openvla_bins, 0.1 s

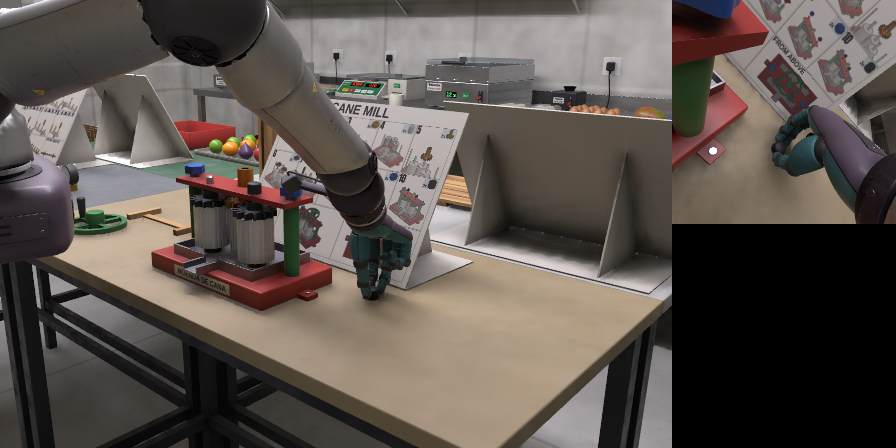R 54 94 1013, 0 96 28, 48 -24 84, 17, tips 15 31 125, 24 63 126, 7 63 125, -10 40 66, -21 39 59. Base. Camera 391, 1 -96 -28

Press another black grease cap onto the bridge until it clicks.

128 128 128 128 128 128 1 128 130 127 128 126 128 128 127 128 128 128 128 128 128 128 128 128 128
